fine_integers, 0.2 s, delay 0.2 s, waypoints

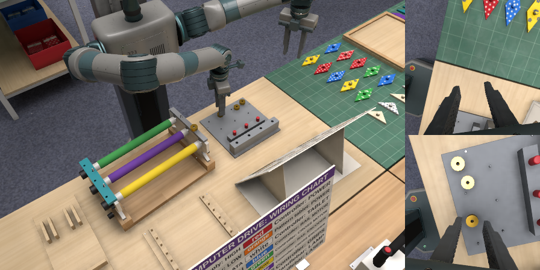R 372 181 903, 0 0 -100, 96 -28 0, 40. L 397 499 1059, 0 0 -100, 87 50 0, 45. Base. Camera 1224 -318 1902, -58 28 -76, 49 87 -6
37170,18127,90294,-25116,-18855,46,3954,39710,49888,105940,-15742,-27168,33,4530,0,0,0

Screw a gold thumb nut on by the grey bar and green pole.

37065,18008,88403,-24987,-19022,5,3509,39714,49894,105934,-15874,-27193,116,4530,1,-39,-2
